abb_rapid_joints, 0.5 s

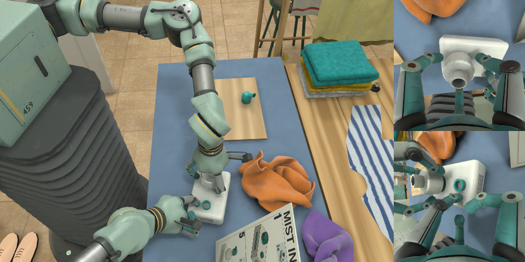R joints 81 43 -112 110 -140 23 27, 518 -68 865, 38 65 -66, -33 -58 -75, 9, tips 0 0 147, 16 9 108, -16 9 108. L joints 91 10 -108 77 -111 87 -10, 542 16 885, 0 0 -100, 63 -78 0, 69, tips 0 43 146, 37 -21 146, -36 -21 146. Torso joints 381. Base. Camera 663 -376 1636, -22 57 -79, 95 29 -6
T_ROB_R: MoveAbsJ [80.5,43.4,-112.4,109.5,-140.0,22.6,26.9], vmax, fine, tool0;
T_ROB_R: g_MoveTo 9.4;
T_ROB_R: Set_thumb [0.0,-0.3,146.7];
T_ROB_R: Set_index [16.5,9.4,108.1];
T_ROB_R: Set_middle [-16.4,9.5,108.5];
T_ROB_L: MoveAbsJ [90.9,9.7,-107.6,77.5,-110.8,86.8,-9.6], vmax, fine, tool0;
T_ROB_L: g_MoveTo 69.1;
T_ROB_L: Set_thumb [0.0,42.7,146.1];
T_ROB_L: Set_index [37.3,-21.4,146.1];
T_ROB_L: Set_middle [-36.4,-21.0,146.1];
Set_torso [381.0];
Set_base [0.0,0.0,0.0];

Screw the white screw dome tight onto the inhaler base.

T_ROB_R: MoveAbsJ [80.0,43.0,-112.8,108.9,-140.0,22.6,26.9], vmax, fine, tool0;
T_ROB_R: g_MoveTo 13.6;
T_ROB_R: Set_thumb [0.0,6.2,142.7];
T_ROB_R: Set_index [16.6,9.9,107.7];
T_ROB_R: Set_middle [-16.5,9.5,108.4];
T_ROB_L: MoveAbsJ [86.7,10.8,-100.5,77.5,-119.5,93.7,54.0], vmax, fine, tool0;
T_ROB_L: g_MoveTo 69.9;
T_ROB_L: Set_thumb [0.0,42.9,146.1];
T_ROB_L: Set_index [37.5,-21.6,146.1];
T_ROB_L: Set_middle [-36.8,-21.1,146.1];
Set_torso [382.2];
Set_base [0.2,-0.1,0.0];
